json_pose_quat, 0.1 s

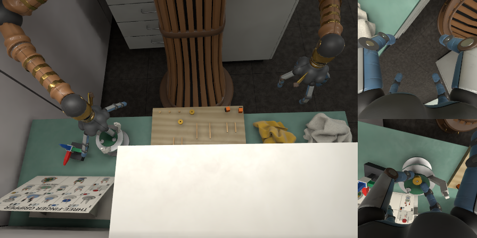R 551 -395 136, 0 0 -100, 56 83 0, 30, tips 0 -25 179, 143 0 160, 0 25 178, -145 0 159. L 340 499 109, 0 0 -100, -1 -100 0, 150, tips 0 85 179, 85 0 179, 0 -84 179, -84 0 179. Base. Camera 861 50 1125, -33 -10 -94, -1 99 -10
{"right": {"position": [0.551, -0.395, 0.136], "rotation": [0.001, 0.292, 0.956, 0.000], "gripper": 0.030, "thumb": [0.000, -0.025, 0.179], "index": [0.143, 0.000, 0.160], "middle": [0.000, 0.025, 0.178], "ring": [-0.145, 0.000, 0.159]}, "left": {"position": [0.340, 0.499, 0.109], "rotation": [0.000, 1.000, -0.003, 0.000], "gripper": 0.150, "thumb": [0.000, 0.085, 0.179], "index": [0.085, 0.000, 0.179], "middle": [0.000, -0.084, 0.179], "ring": [-0.084, 0.000, 0.179]}, "base": [0.000, 0.000, 0.000]}

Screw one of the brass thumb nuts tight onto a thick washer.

{"right": {"rotation": [0.001, 0.174, 0.985, 0.000], "gripper": 0.022, "thumb": [0.000, -0.020, 0.179], "index": [0.146, 0.000, 0.158], "middle": [0.000, 0.021, 0.178], "ring": [-0.146, 0.000, 0.158]}, "left": {"index": [0.084, 0.000, 0.179], "middle": [0.000, -0.085, 0.179], "ring": [-0.085, 0.000, 0.179]}}
